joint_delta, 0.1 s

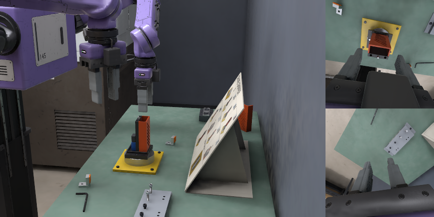R joints 155 58 30 109 88 98 -145, 461 -331 332, 0 0 -100, 54 84 0, 34. L joints 116 16 60 102 90 77 -120, 442 10 207, 0 0 -100, 12 -99 0, 72. Torso joints 822. Base. Camera 838 -1147 593, -27 91 -31, 96 28 0

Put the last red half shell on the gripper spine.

R491495503492504497498500 L496498499492501501494500 B505500500
